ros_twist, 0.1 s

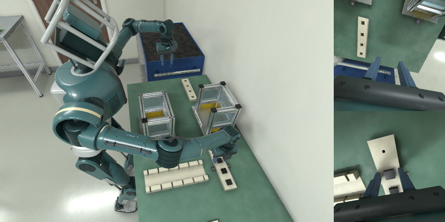R 607 -181 31, 0 0 -100, 99 17 0, 43. L 360 331 262, 1 3 -100, -98 -18 -1, 43. Base. Camera 336 -628 857, 2 69 -73, 100 -2 0

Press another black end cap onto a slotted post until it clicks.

right_twist: {linear: {x: 0.000, y: 0.000, z: 0.000}, angular: {x: 0.00, y: 0.00, z: 0.00}}
right_gripper: {position: 0.004}
left_twist: {linear: {x: 0.000, y: 0.000, z: 0.000}, angular: {x: 0.00, y: 0.00, z: 0.00}}
left_gripper: {position: 0.043}
cmd_vel: {linear: {x: 0.000, y: 0.000}, angular: {z: 0.00}}
